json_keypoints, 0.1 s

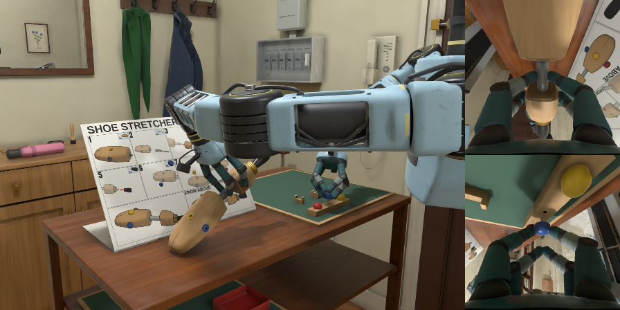R 289 -275 67, -1 67 -74, -100 -2 0, 18, tips 19 -17 130, 19 17 130, -19 6 130, -19 -5 130. L 484 -53 124, -31 -40 -87, 85 -52 -7, 11, tips 19 14 130, 19 -14 131, -19 -32 131, -19 31 130. Base. Camera 146 790 387, 36 -91 -21, -93 -37 0
{"right": {"points": [290.9, -355.3, 156.0, 308.3, -274.9, 66.6, 270.5, -275.6, 66.6], "thumb": [18.7, -17.1, 130.3], "index": [18.6, 16.9, 130.3], "middle": [-18.6, 5.7, 130.0], "ring": [-18.6, -5.1, 130.2]}, "left": {"points": [520.8, -5.1, 227.9, 497.4, -60.5, 122.9, 470.9, -44.5, 125.0], "thumb": [18.9, 13.6, 130.2], "index": [18.6, -13.7, 130.5], "middle": [-18.6, -31.8, 130.7], "ring": [-18.6, 30.8, 130.4]}, "base": [0.0, 0.0, 0.000]}

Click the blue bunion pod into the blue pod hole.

{"right": {"points": [315.9, -290.8, 165.6, 325.9, -210.4, 76.3, 302.2, -210.9, 76.2], "thumb": [18.7, -12.1, 129.3], "index": [18.6, 9.9, 128.3], "middle": [-18.6, -1.3, 127.0], "ring": [-18.6, 1.9, 127.2]}, "left": {"points": [520.9, -4.6, 229.1, 492.8, -57.5, 124.7, 475.6, -47.1, 126.0], "thumb": [19.2, -4.5, 122.1], "index": [17.6, 13.3, 115.6], "middle": [-19.6, 0.3, 119.7], "ring": [-19.6, -2.0, 117.6]}, "base": [0.1, 0.2, 0.000]}
